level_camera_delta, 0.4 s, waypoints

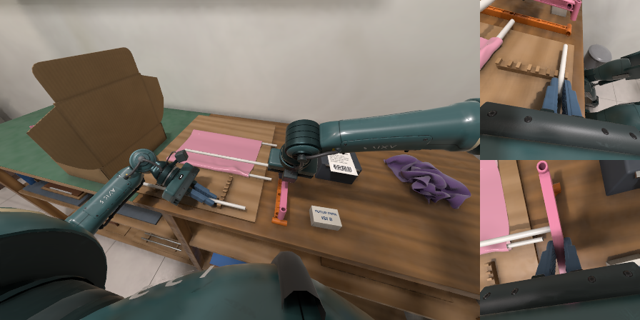R 140 363 333, 11 91 40, 97 0 -26, 15. L -86 403 274, 82 52 -22, -26 0 -96, 9. Base. Head 15 42. Camera 431, 0 67 74, 100 0 0

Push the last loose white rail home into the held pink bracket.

R500500500500500500485 L510473507499500501491 E500500
